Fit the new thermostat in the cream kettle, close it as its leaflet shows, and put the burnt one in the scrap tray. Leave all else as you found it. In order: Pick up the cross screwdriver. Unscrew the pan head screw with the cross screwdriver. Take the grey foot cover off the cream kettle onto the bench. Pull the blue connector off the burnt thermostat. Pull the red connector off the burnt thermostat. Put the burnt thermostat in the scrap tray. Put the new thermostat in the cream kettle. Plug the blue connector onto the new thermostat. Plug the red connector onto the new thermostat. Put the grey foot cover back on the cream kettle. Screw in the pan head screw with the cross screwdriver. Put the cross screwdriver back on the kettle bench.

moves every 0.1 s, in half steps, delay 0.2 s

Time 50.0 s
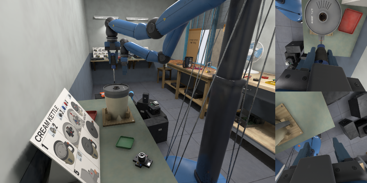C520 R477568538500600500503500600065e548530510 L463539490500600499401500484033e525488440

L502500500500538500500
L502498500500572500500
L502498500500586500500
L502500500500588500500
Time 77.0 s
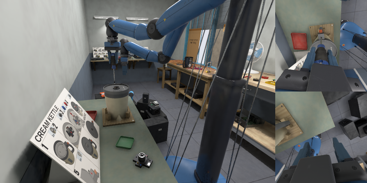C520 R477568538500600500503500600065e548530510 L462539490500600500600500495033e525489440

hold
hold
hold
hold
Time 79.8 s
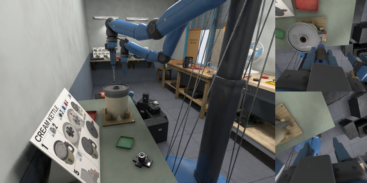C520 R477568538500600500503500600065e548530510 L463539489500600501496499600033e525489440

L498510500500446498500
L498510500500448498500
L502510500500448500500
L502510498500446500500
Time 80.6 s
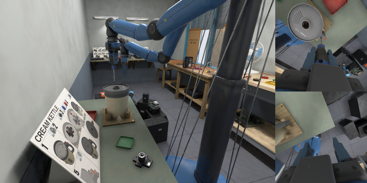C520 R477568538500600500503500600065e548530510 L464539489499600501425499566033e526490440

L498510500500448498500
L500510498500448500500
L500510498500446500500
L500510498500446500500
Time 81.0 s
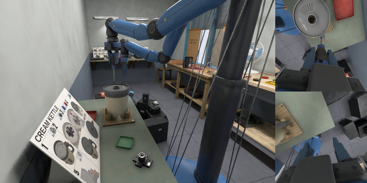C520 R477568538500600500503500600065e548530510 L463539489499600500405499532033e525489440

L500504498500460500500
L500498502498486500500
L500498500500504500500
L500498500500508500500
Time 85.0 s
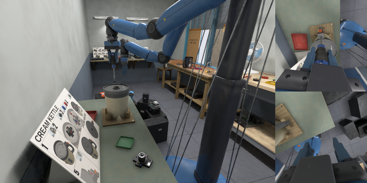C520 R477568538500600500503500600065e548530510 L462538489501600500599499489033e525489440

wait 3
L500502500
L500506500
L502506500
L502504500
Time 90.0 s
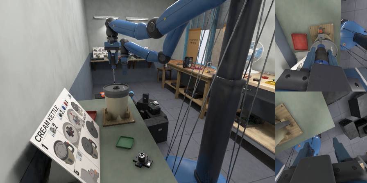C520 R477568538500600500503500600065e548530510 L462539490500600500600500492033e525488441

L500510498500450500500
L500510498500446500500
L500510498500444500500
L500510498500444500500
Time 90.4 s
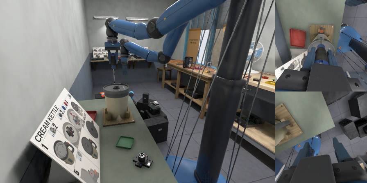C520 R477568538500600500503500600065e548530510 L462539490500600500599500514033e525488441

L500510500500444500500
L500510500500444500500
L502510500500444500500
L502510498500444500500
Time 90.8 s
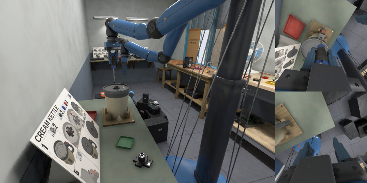C520 R477568538500600500503500600065e548530510 L462539489500600500584500554033e525488441

L502510498500444500500
L500510500500444500500
L500510500500444500500
L500510500500446500500
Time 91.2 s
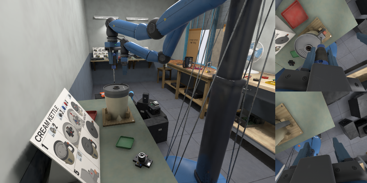C520 R477568538500600500503500600065e548530510 L462539489499600500555500583033e525489440

L500510500500446500500
L500510500500444500500
L500510496502444500500
L500510496502444500500
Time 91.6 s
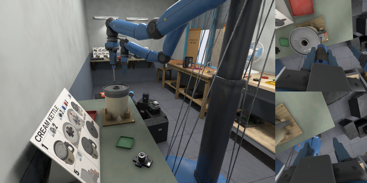C520 R477568538500600500503500600065e548530510 L463539489499600500517500599033e525489441

L500510500500444500500
L500510500500444500500
L500510500500444500500
L500510498500444500500
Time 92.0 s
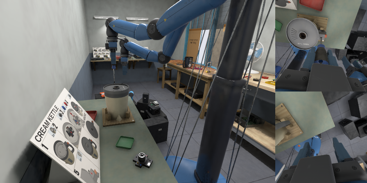C520 R477568538500600500503500600065e548530510 L463539489499600501475499597033e525489440

L500510498500444500500
L500510498500444500500
L500510498500444500500
L500510498500444500500
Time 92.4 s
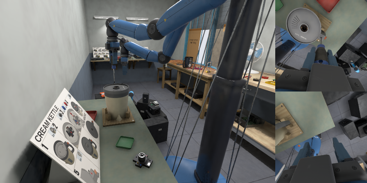C520 R477568538500600500503500600065e548530510 L463539489498600500438499578033e525489440

L500510498500444500500
L500510498500444500500
L500510502498444500500
L500510502498444500500
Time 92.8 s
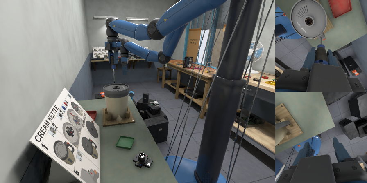C520 R477568538500600500503500600065e548530510 L464539489498600500411498546033e526490440

L500510498500446500500
L498510498500444500500
L500504498500458500500
L500500498500484500500
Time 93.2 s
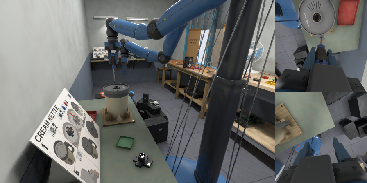C520 R477568538500600500503500600065e548530510 L464539490499600499400499507033e525489440

L502498500500504502500
L502498500500508502500
L498498502500506500500
L498496500
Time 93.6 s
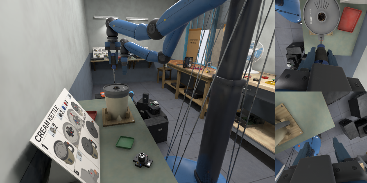C520 R477568538500600500502500600065e548530510 L464539490499600499400499490033e526490440

L500494500
L500494500
hold
hold
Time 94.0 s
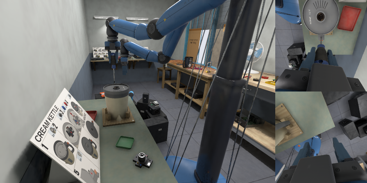C520 R477568538500600500503500600065e548530510 L464538490499600499400499493033e525489441

L502498500
hold
hold
hold
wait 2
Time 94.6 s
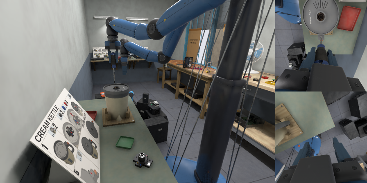C520 R477568538500600500503500600065e548530510 L464538490499600499400499493033e526489441

hold
L500498496502518500500
L502498500500550500500
L502498498500572500500
L502498500500580500500
L498500500500580498500
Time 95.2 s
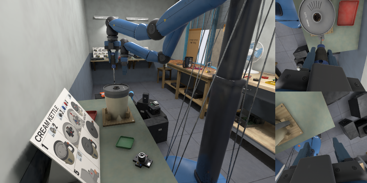C520 R477568538500600500503500600065e548530510 L464538490499600500402499518033e526490440

L498500500500578498500
L500498500500578500500
L500498500500580500500
L502498500500580500500
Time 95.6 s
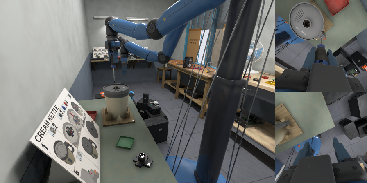C520 R477568538500600500503500600065e548530510 L463538489500600500429500571033e525489440

L502498500500580500500
L502500500500580500500
L500498500500578500500
L500498500500578500500
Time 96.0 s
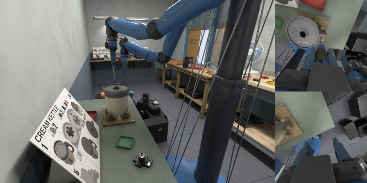C520 R477568538500600500503500600065e548530510 L463538489500600500483499599033e525489440

L500498500500580500500
L500498500500580500500
L502498500500580500500
L502500500500580500500
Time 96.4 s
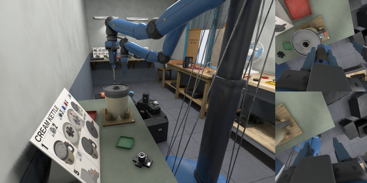C520 R477568538500600500503500600065e548530510 L462538489500600501542499591033e525489440

L502500500500580500500
L500498500500578500500
L500498500500578500500
L500498500500580500500
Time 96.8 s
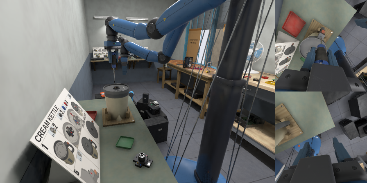C520 R477568538500600500503500600065e548530510 L462538489501600501587499550033e525489440

L500500498500580500500
L500500498500580500500
L502498500500578500500
L500498500500578500500
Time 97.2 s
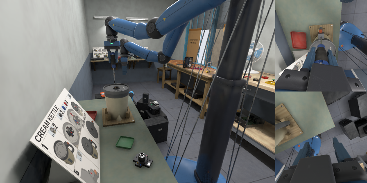C520 R477568538500600500503500600065e548530510 L462538490501600500600499492033e525488441

L500498500500580500500
L500498500500580500500
L500500500500580500500
L500500500500562500500
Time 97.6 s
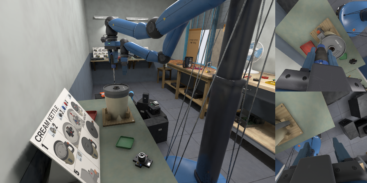C520 R477568538500600500503500600065e548530510 L462538490501600500577499436033e525488441

L504498500500528502500
hold
L502500500500500500500
hold
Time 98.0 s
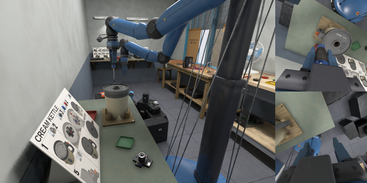C520 R477568538500600500503500600065e548530510 L463538490500600499550499414033e525488441

hold
hold
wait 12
L500498502
hold
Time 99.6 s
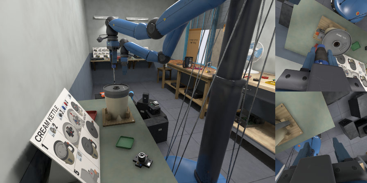C520 R477568538500600500503500600065e548530510 L463538490500600499550499414033e525489441

hold
L502500500
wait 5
L500502498
L500504498
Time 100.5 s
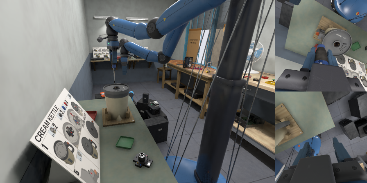C520 R477568538500600500503500600065e548530510 L463538491500600499550499414033e525488441

L500506500
L502504500
L502504500
hold
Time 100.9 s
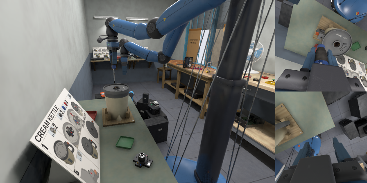C520 R477568538500600500503500600065e548530510 L463539490501600499550499414033e525488441

L500506500
hold
hold
L500504500
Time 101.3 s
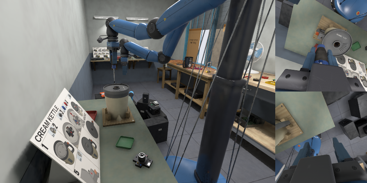C520 R477568538500600500503500600065e548530510 L463539490500600499550499414033e525488441

hold
L498500500
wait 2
L500500500
hold
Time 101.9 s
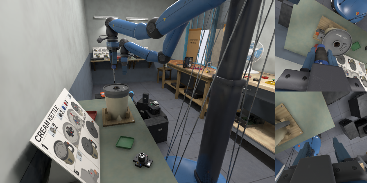C520 R477568538500600500503500600065e548530510 L463539490501600499550499414033e525488441

hold
L500502500
hold
L500504500
L498504500500496500500
L498504500500490500500
L502504500500486502500
L502504500500484502500
L500504500500484500500
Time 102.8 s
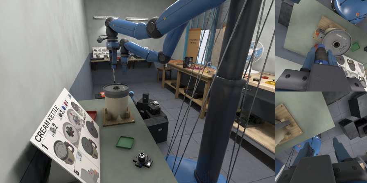C520 R477568538500600500503500600065e548530510 L462539490501600499553499415033e525488441

L500504500500484500500
L500504500500484500500
L500504500500484500500
L500502500500482500500
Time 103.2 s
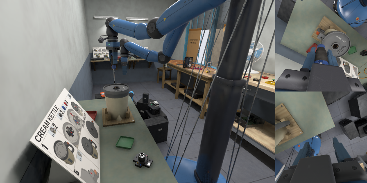C520 R477568538500600500503500600065e548530510 L463539490500600499563499422033e525488441

L500504500500482500500
L500504500500484500500
L500504500500484500500
L500502500500484500500
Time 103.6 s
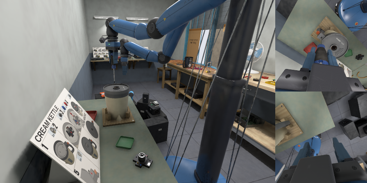C520 R477568538500600500503500600065e548530510 L462539490500600499572499431033e525488441

L500504500500484500500
L500504498502484500500
L500504498502484500500
L500504500500484500500
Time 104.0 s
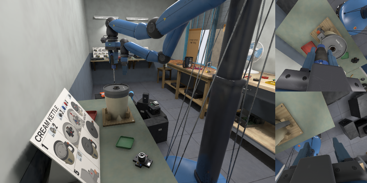C520 R477568538500600500503500600065e548530510 L462539490500600499580499440033e525488441

L500502500500484500500
L500502500500484500500
L500504500500484500500
L500504500500484500500
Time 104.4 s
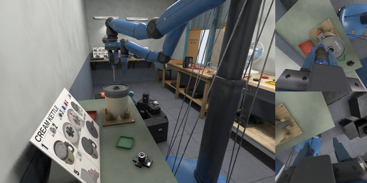C520 R477568538500600500503500600065e548530510 L462539490500600500587499450033e525488441

L500504500500484500500
L500504502500482500500
L500502502500482500500
L500504502500484500500
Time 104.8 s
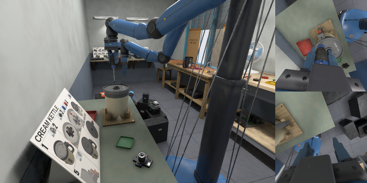C520 R477568538500600500503500600065e548530510 L462539490500600500592499461033e525488441

L500504498502484500500
L500504498502484500500
L500504502500484500500
L500504500500484500500
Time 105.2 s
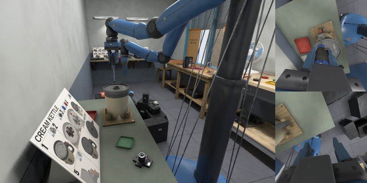C520 R477568538500600500502500600065e548530510 L462539490500600499596499473033e525488441

L500504502500484500500
L500504502500484500500
L500504502500484500500
L500504498502484500500
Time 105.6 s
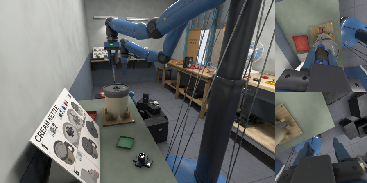C520 R477568538500600500503500600065e548530510 L462539490500600500599499485033e525488441

L500504498502484500500
L500504498502484500500
L500504502500484500500
L500502502500484500500
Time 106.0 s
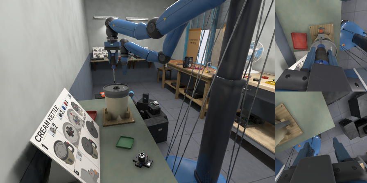C520 R477568538500600500503500600065e548530510 L462539490500600500600500497033e525488441

L500502502500484500500
L500502502500484500500
L500502502500484500500
L500498500500506500500
